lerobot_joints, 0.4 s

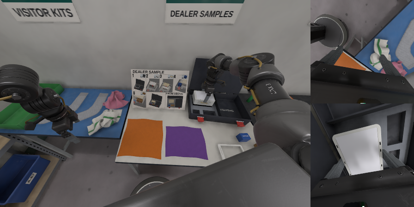R joints 92 44 -125 48 -65 23 34, 583 -567 89, -1 0 -100, -90 43 0, 108. L joints 111 38 -116 118 -71 8 87, 470 269 202, 0 0 -100, 99 17 0, 110. Torso joints 772. Base. Head -17 48. Camera 126 -24 665, 64 -20 -75, -29 -96 0
{"right_j1.pos": 91.8, "right_j2.pos": 43.5, "right_j3.pos": -125.0, "right_j4.pos": 47.6, "right_j5.pos": -65.0, "right_j6.pos": 22.9, "right_j7.pos": 34.3, "right_grip.pos": 98, "left_j1.pos": 111.2, "left_j2.pos": 38.1, "left_j3.pos": -116.5, "left_j4.pos": 118.0, "left_j5.pos": -70.9, "left_j6.pos": 8.5, "left_j7.pos": 87.2, "left_grip.pos": 100, "t1.pos": 771.5, "forward.pos": 0.0, "left.pos": 0.0, "turn_left.pos": 0.0, "pan.pos": -17.1, "tilt.pos": 48.2}

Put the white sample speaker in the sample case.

{"right_j1.pos": 91.9, "right_j2.pos": 49.1, "right_j3.pos": -120.8, "right_j4.pos": 56.4, "right_j5.pos": -60.8, "right_j6.pos": 16.8, "right_j7.pos": 37.0, "right_grip.pos": 89, "left_j1.pos": 111.1, "left_j2.pos": 38.2, "left_j3.pos": -116.5, "left_j4.pos": 117.8, "left_j5.pos": -70.8, "left_j6.pos": 8.5, "left_j7.pos": 86.9, "left_grip.pos": 100, "t1.pos": 771.7, "forward.pos": 0.0, "left.pos": 0.0, "turn_left.pos": 0.0, "pan.pos": -17.0, "tilt.pos": 48.2}
